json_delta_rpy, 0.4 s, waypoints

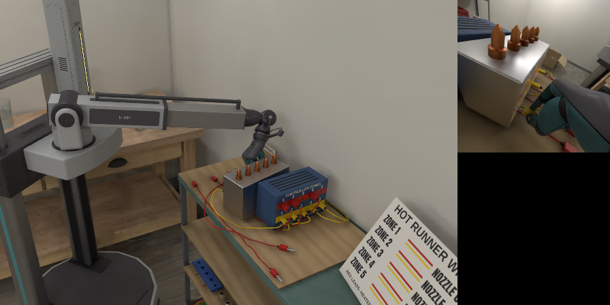R 690 321 917, 28 -14 -95, -44 -90 0, 0, tips 15 40 121, 16 61 122, 7 32 70, -8 29 64, -17 31 56. Base. Camera 1206 -1182 1884, -35 80 -48, 92 40 1

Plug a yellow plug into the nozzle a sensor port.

{"arm": {"position": {"x": 2.7, "y": -0.8, "z": -0.2}, "thumb": {"thumb_x": 9.0, "thumb_y": 40.9, "thumb_z": -28.0}, "index": {"index_x": 8.9, "index_y": -42.6, "index_z": -24.1}, "middle": {"middle_x": 0.0, "middle_y": -0.1, "middle_z": -0.3}, "ring": {"ring_x": -0.1, "ring_y": 0.2, "ring_z": -1.0}, "little": {"little_x": 0.5, "little_y": 0.0, "little_z": 0.7}}, "base": {"forward": -0.1, "left": 0.0, "turn_left": 0.0}}
